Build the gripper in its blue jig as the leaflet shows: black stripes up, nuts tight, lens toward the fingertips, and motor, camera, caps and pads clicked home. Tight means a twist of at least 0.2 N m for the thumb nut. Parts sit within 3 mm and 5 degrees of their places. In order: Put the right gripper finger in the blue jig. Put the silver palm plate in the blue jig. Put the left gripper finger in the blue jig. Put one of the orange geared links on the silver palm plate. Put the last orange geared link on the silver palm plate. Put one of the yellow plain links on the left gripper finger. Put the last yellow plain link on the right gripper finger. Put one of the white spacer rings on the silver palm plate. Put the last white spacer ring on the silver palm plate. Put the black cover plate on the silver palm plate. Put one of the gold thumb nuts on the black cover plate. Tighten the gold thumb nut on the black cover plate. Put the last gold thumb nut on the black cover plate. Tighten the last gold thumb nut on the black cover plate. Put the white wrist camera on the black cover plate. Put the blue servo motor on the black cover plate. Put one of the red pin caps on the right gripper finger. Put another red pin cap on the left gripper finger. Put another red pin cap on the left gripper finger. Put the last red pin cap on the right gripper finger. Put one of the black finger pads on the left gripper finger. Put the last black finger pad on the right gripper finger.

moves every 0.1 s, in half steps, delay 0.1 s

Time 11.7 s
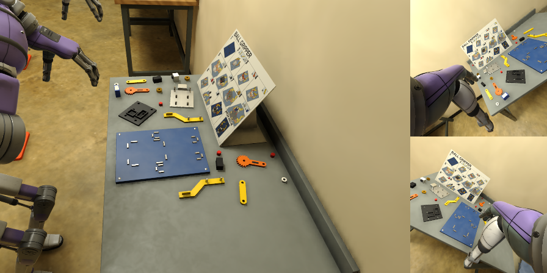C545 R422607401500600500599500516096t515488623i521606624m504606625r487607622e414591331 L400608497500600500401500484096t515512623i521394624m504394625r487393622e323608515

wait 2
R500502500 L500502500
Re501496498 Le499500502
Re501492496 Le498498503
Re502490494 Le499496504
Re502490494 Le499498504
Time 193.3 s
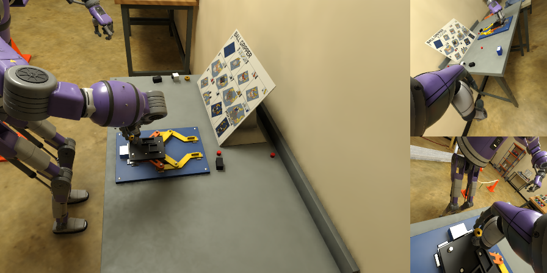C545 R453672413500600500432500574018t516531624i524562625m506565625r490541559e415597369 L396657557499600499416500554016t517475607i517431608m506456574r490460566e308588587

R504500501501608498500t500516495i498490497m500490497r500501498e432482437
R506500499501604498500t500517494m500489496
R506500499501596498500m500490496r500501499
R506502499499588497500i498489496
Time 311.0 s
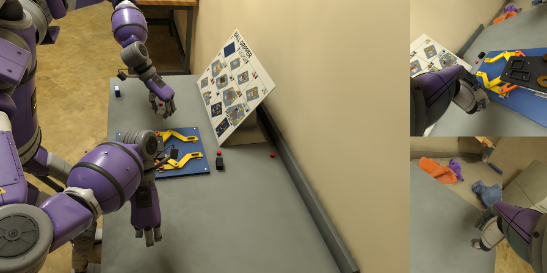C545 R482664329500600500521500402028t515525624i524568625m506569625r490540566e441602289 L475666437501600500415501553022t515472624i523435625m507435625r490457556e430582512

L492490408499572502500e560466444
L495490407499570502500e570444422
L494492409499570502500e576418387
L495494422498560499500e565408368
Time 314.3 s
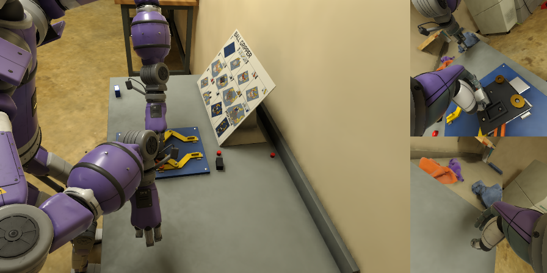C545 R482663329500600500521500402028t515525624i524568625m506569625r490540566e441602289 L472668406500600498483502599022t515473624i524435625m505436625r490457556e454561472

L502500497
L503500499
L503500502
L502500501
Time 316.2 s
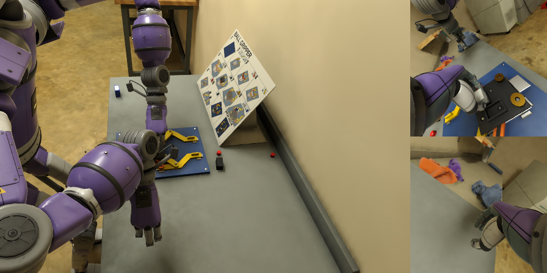C545 R482663329500600500521500402028t515525624i524568625m506569625r490540566e441602289 L472670406500600498483502599022t515473624i524436625m506436625r490457556e455564472

hold
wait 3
L500506500
L500500500
L500498500
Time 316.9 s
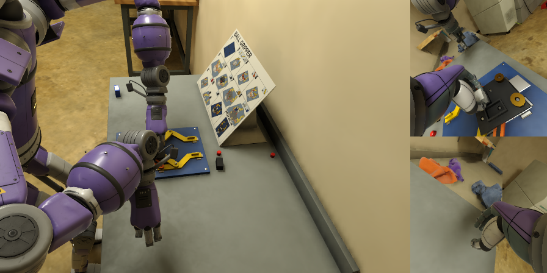C545 R482663329500600500521500402028t515525624i524568625m506569625r490540566e441602289 L472670406500600498483502599022t515473624i524436625m505436625r490457556e455563472

L500496500
hold
L501496498
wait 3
L500500500t501485496i499507498m500506497
L501504498t500499500i500500501m500501500
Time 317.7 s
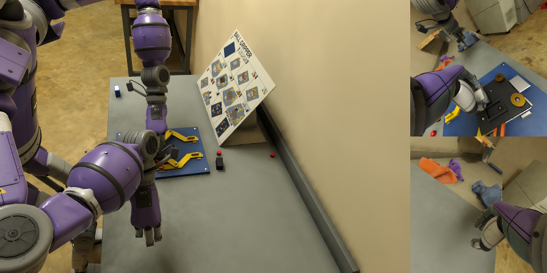C545 R482663329500600500521500402028t515525624i524568625m506569625r490540566e441602289 L473670406499600498483502599022t515473624i524435625m505436625r490457556e455563472

L501504498t500501500i500499500m500499500
Lt500501500i500498500m500498500
L500502500t500501499i500497499m500497500
L500498500t500501500i500497500m500497500
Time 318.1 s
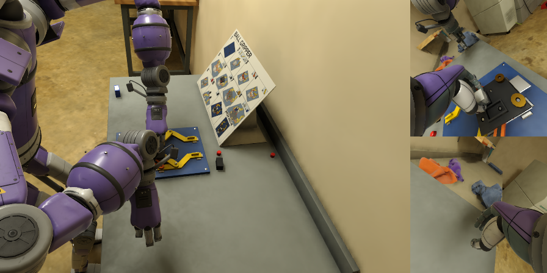C545 R482663328500600500521500402028t515525624i524568625m506569625r490540566e441602289 L473670406500600498483502599027t515476624i524434625m506434625r490457556e455563471

L499480502t500507500i500492500m500492500r500502504
L499462502t500508500m500492500r500501505
L500454500t500505500i500494500r500501506
L499454497t500501500m501498500r500501506e485458490
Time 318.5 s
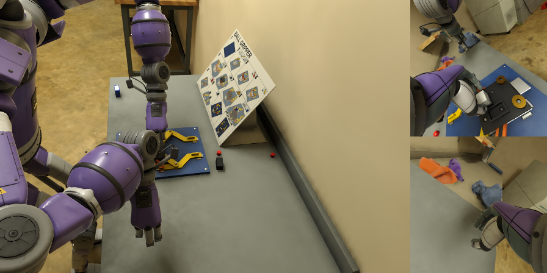C545 R482663329500600500521500402028t515525624i524568625m506569625r490540566e441602289 L473666406500600498483502599039t515481624i524427625m506427625r490458559e454559471

L498470499502500501500t500499500i500499500e489476498
L500490500r500501503e497492498
Le499496497
Lr500500501
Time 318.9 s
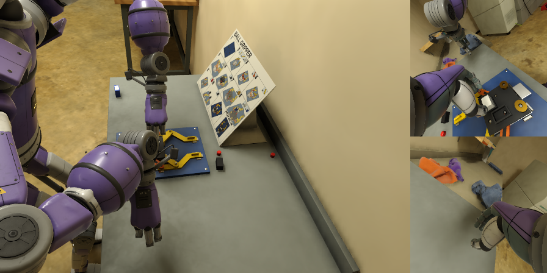C545 R482664329499600500521500402028t515525624i524568625m506569625r490540566e441602289 L472660406499600499483501599042t515482624i524425625m507425625r490460565e451553470

L500502500
hold
hold
Li500498500
Lt500507502i498491502m499510495
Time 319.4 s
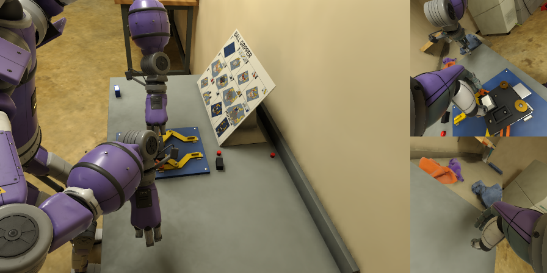C545 R482663329500600500521500402028t515525624i524568625m506569625r490540566e441602289 L473660406499600499483501599042t515482624i524425625m507425625r490460566e451552469

Lt500518501i496483501m498523480
Lt500523500i493476499m499529461
Lt500523497i494479497m501520457
Li495487497m501507472
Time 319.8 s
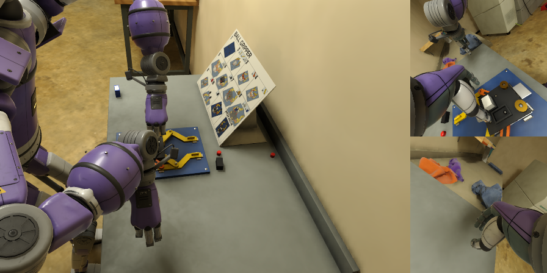C545 R482663329500600500521500402028t515525624i524568625m506569625r490540566e441602289 L473660406499600499483501599063t515505625i517399625m505455587r490460566e451552469

Lm501501489
Lm500500496
Lm500501498
L499494509t500489502i500505502
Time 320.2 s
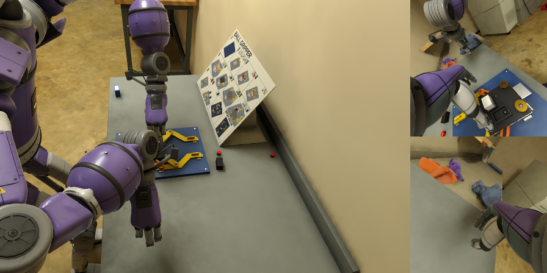C545 R482663328500600500521500402028t515525624i524568625m506569625r490540566e441602289 L473660406499600499483501599072t515512623i515394624m506456575r490460566e451552469

L498484525500498500500t500483502i500511502e487494530
L495486543t500484501i500512501e481502557
L491496557500498500500t500489500i500513500e477512569
L486506563500496500500t500490500i500511500e474520574
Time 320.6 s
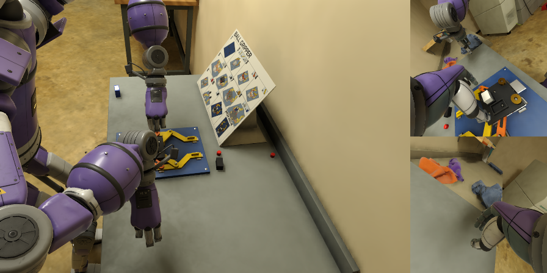C545 R482663328500600500521500402028t515525624i524568625m506569625r490540566e441602289 L472657413499600499482501598049t515496625i515406625m506457575r490460566e449552476

L485508569t500493500i500511500e466524583
L482508570500498500500i500505500e460524581
L479510575500496500500t500500499i500501500e452534586
L473510583502496501500t500494500i500505500m500500499r500500499e435538593
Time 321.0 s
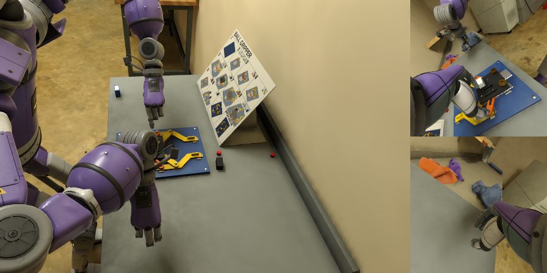C545 R482663328500600500521500402028t515525624i524568625m506569625r490540566e441602289 L467659430500600498479502598036t515488624i515417625m506457574r490460566e438559499

L465514599502496501500t500499500i500502500m500499500r500500501e412546602
L456516608501494498500t500496500i500506500m500500499r500500499e390552599
L453514601501494498500t500503500i500499500m500500501r500500501e378560584
L448516595502496501500i500498500e367568572
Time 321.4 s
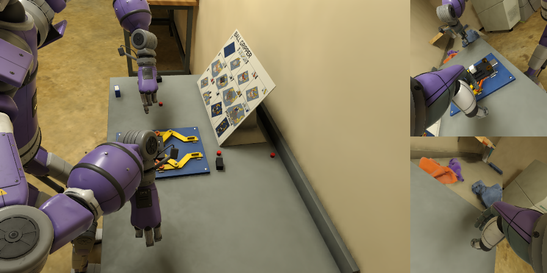C545 R482663329500600500521500402028t515525624i524568625m506569625r490540566e441602289 L458662452500600498474502597031t515485624i515422625m506456574r490460565e414571520

L440516590502496501500e355576554
L430514590502496501500t500501500e337578537
L424506591501494498500e339564514
L418508589502494501500m500500499e346546495
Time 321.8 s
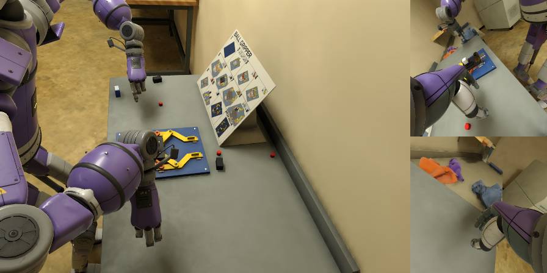C545 R482663329500600500521500402028t515525624i524568625m506569625r490540566e441602289 L445665469500600499471501596035t515488624i515419625m506456575r490460566e389583528

Re500500500 L418510582502496501500e371524480
L420512572502496501500
L430514554
L454518536500498500500
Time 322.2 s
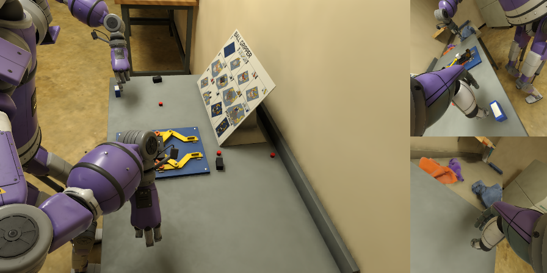C545 R482663328500600500521500402028t515525624i524568625m506569625r490540566e441602289 L427667486500600499467501594035t515488624i515419625m506456574r490460566e359590524

L477522520
L491516510
L498506503
hold
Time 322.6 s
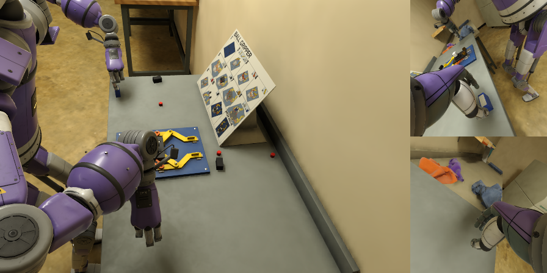C545 R482663329500600500521500402028t515525624i524568625m506569625r490540566e441602289 L422671490500600499467501594035t515488624i515419625m506456574r490460566e352590521

hold
hold
L506512499
L510524499
L508528498502500501500e529492515
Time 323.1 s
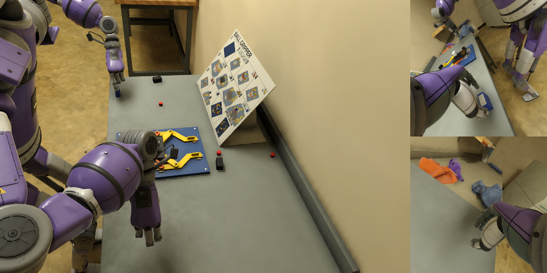C545 R482663328500600500521500402028t515525624i524568625m506569625r490540566e441602289 L422673490500600499467501594035t515488624i515419625m506456574r490460566e353590522

L503526499e524492511
L500522500e516494508
L499516502e511498505
Le507498504
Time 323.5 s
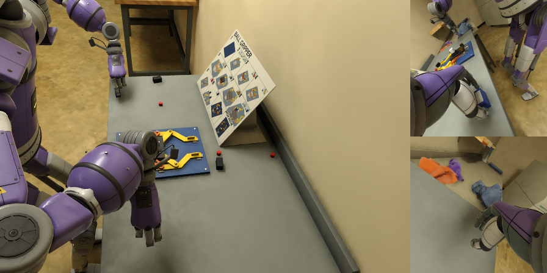C545 R482664329500600500521500402028t515525624i524568625m506569625r490540566e441602290 L423678490500600500467500594035t515488624i515419625m506456574r490460566e358589524

L500504500
hold
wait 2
Lt500495500i500505500
hold
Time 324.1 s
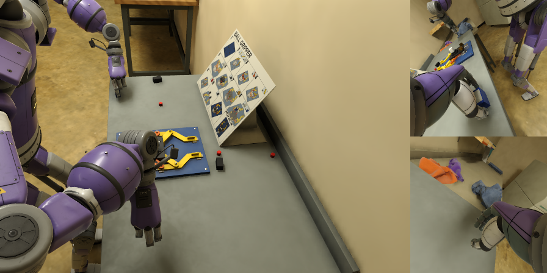C545 R482663328500600500521500402028t515525624i524568625m506569625r490540566e441602289 L423679490500600500467500594035t515488624i515419625m506456574r490460566e359588524

Lt500495500i500505500
Lt500496500i500505500
Lt500496500i500505500
Lt500496500i500505500
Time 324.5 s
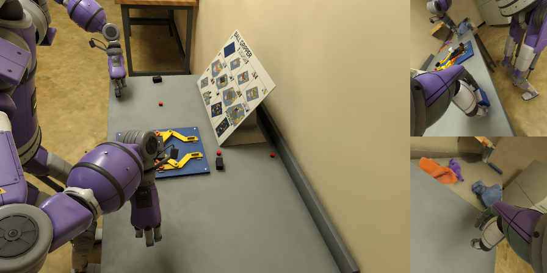C545 R482663328500600500521500402028t515525624i524568625m506569625r490540566e441602289 L423679490500600500467500594027t515482624i515424625m506457574r490460566e359588524

Lt500496500i500505500
Lt500499500i500501500
Lt501489498i501511498m500500499r500500498
Lt502479495i503521494m500500497r500500497
Lt503471491i504528490
Lm500500497r500500497
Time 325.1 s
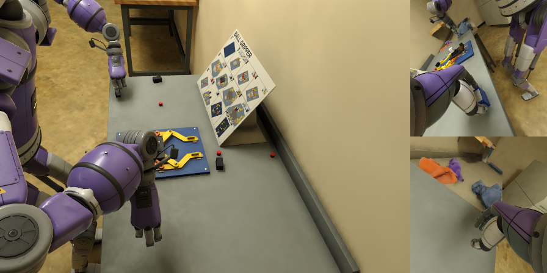C545 R482663328500600500521500402028t515525624i524568625m506569625r490540566e441602289 L423679490500600500467500594020t515479624i516429625m506457572r490459564e359588524

Lt502471491i503528490m500500497r500500497
Lm500500497
Lm500500497r500500497
hold
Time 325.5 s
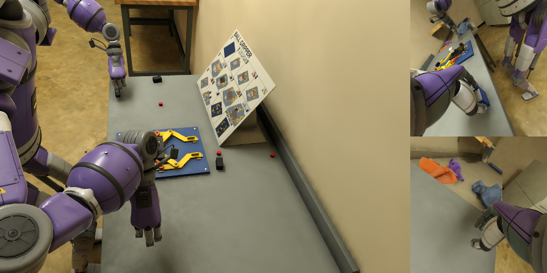C545 R482663328500600500521500402028t515525624i524568625m506569625r490540566e441602289 L423679490500600500467500594020t515478624i516430625m506457569r490459561e359588524

Lm500500497r500499497
hold
Lt503472491m500500497r500499498
hold
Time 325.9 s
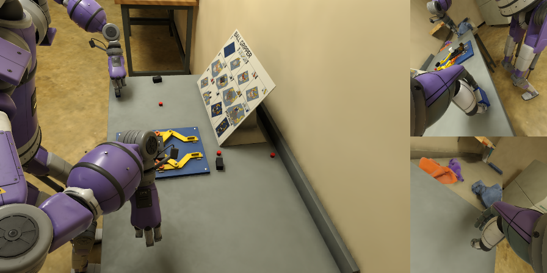C545 R482663329500600500521500402028t515525624i524568625m506569625r490540566e441602289 L423679490500600500467500594020t515478624i516430625m506456565r490459558e359588524

hold
L500496500m500499499r500499499
L500492500
L499486502
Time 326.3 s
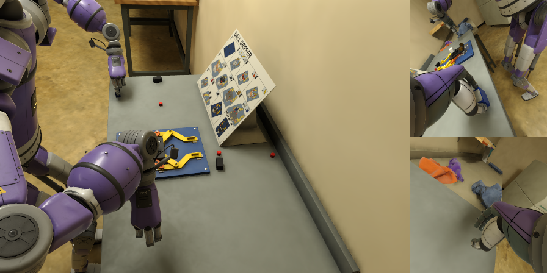C545 R482663329500600500521500402028t515525624i524568625m506569625r490540566e441602289 L423678490500600500467500594020t515478624i516430625m506456563r490458556e359588524

L497480501
L498476499
L500476500
L500486500
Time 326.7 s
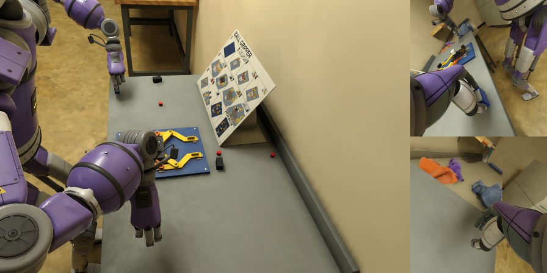C545 R482663328500600500521500402028t515525624i524568625m506569625r490540566e441602289 L423674490500600500467500594020t515478624i516430625m506456563r490457556e356588523

hold
hold
L507492486500508500500
L517486471500518500500
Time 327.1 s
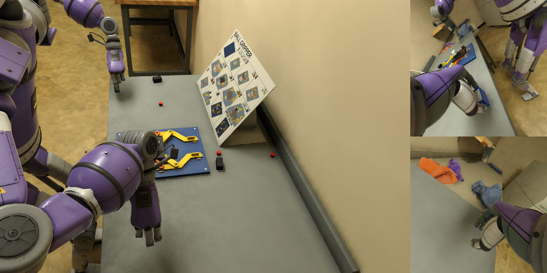C545 R482663329500600500521500402028t515525624i524568625m506569625r490540566e441602289 L423673490500600500467500594020t515478624i516430625m506456563r490457556e355588523

L530486452500530500500
L539488435500540500500
L545490422500548500500
L550490418500554500500
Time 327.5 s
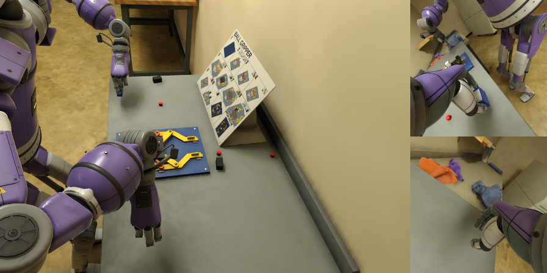C545 R482663329500600500521500402028t515525624i524568625m506569625r490540566e441602290 L432669476500600500497500600020t515478624i516430625m506456563r490457556e375588527

L550490415500556500500
L547490416500554500500e646502480
L545490412500554500500e650498464
L546490410500556500500
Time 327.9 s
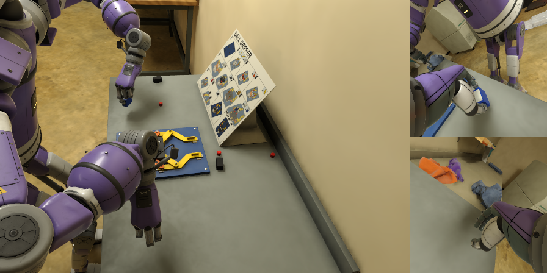C545 R482663329500600500521500402028t515525624i524568625m506569625r490540566e441602289 L442667457500600501539499592020t515478624i516430625m506456563r490457556e407589524

L547492409498554499500
L549492410498556499500
L548492414500556500500
L550490415500554500500
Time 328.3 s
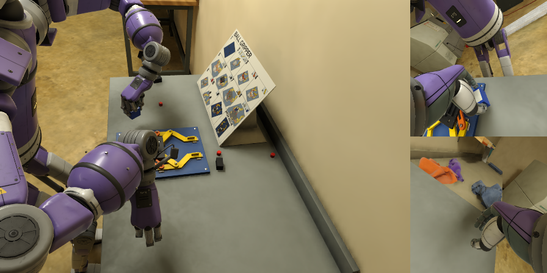C545 R482663329500600500521500402028t515525624i524568625m506569625r490540566e441602289 L452666440500600500570500571020t515478624i516430625m506456563r490457556e429590512

L551486414500554500500
L549486417500552500500
L540492426501548498500
L530502441501538498500
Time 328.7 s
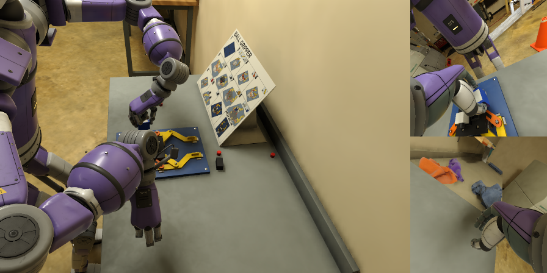C545 R482663328500600500521500402028t515525624i524568625m506569625r490540566e441602289 L463663422499600501593500538020t515478624i516430625m506456563r490457556e450592489

L520510460500526500500
L513516477498514499500
L506512492499506497500
hold
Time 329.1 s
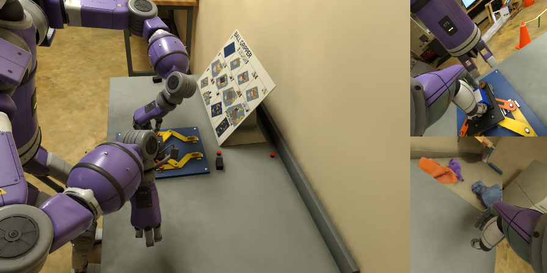C545 R482663329500600500521500402028t515525624i524568625m506569625r490540566e441602289 L467666414500600501598500521020t515478624i516430625m506456563r490457556e457594474

L500500500
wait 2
L500504500t504471491m500499500
L499506502
L499506502
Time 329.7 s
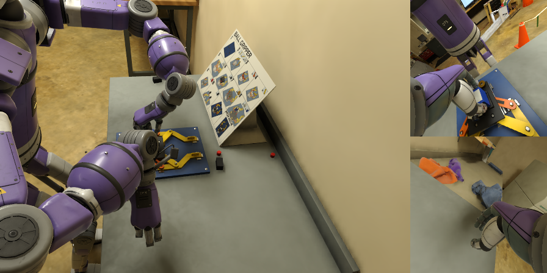C545 R482663328500600500521500402028t515525624i524568625m506569625r490540566e441602289 L467666414500600501598499521020t515478624i516430625m506455563r490457556e457594474

L500506500
L500506500
L500506500
hold
